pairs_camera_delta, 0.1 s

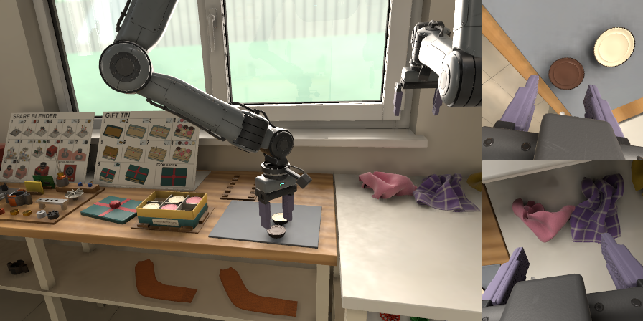R 514 -148 978, 10 87 48, 97 2 -23, 94. L 92 152 857, 6 94 33, 85 -22 48, 60. Base. Camera 488, -6 -94 -33

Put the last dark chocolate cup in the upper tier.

R: position x=+0 y=+0 z=+0 | L: position x=+1 y=+3 z=+1 rotation rx=+0.0 ry=+0.1 rz=+0.0 | base forward=+0 left=+0 turn_left=+0.0
